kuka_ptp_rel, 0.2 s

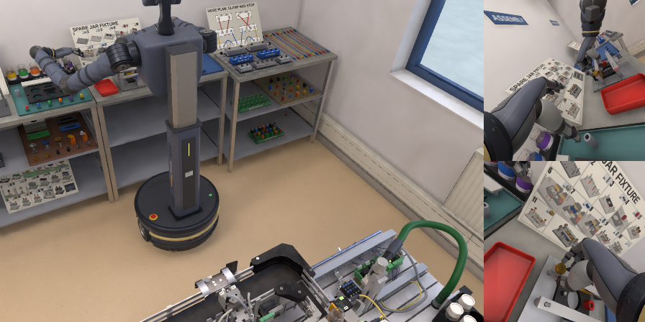R joints 84 -1 -102 87 -133 81 -81, 527 116 90, 0 0 -100, 100 -4 0, 17, tips 16 25 124, 15 68 126, 7 45 69, -10 42 61, -21 41 56. L joints 38 39 -6 63 102 -91 -76, 581 328 143, 15 -48 -86, -25 83 -50, 96, tips 15 12 123, 21 -106 124, 4 -106 125, -13 -107 122, -28 -104 102. Torso joints 732. Base. Camera -1597 701 1247, 61 -45 -65, -53 -84 8

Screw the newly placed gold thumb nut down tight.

R: GRIP(11.8)
R: SET_thumb({thumb_x -12.0, thumb_y 5.6, thumb_z -0.2})
R: SET_index({index_x 10.9, index_y -5.0, index_z 0.0})
